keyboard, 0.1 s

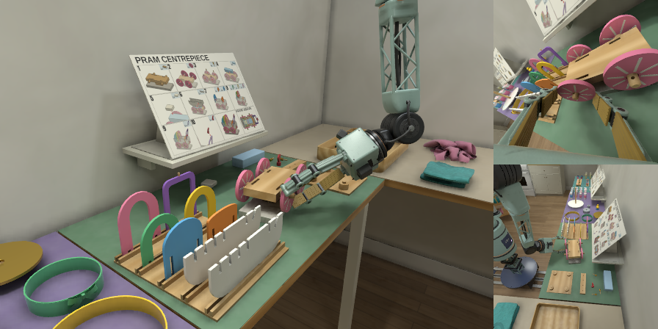R 133 387 830, -84 53 -12, 33 68 65, 93. Base. Camera 462, 0 34 94, 100 0 0

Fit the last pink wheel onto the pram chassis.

> a2 w1 x8
